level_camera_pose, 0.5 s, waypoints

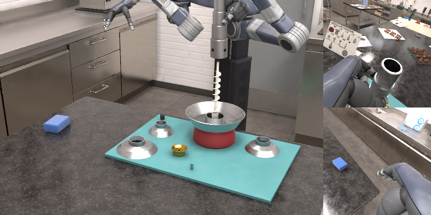R -189 442 1951, 3 91 -42, -100 0 -7, 96, tips 15 -12 123, 21 106 124, 4 106 125, -13 107 122, -28 104 102. L 202 307 1493, -68 67 -31, -41 1 91, 24, tips 15 -19 124, 15 -71 125, 6 -45 63, -10 -42 56, -22 -42 51. Base. Camera 776, 0 39 92, 100 0 0
R453610738503591458400500493096t500500500i500500500m500500500r500500500l500500500 L551577623432567469459501591024t500500500i500500500m500500500r500500500l500500500 B500500500

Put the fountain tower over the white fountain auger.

R452610738503591458400500493096 L552578625432567469459500591008t504466489i505534487m500501501r500499500l501501501
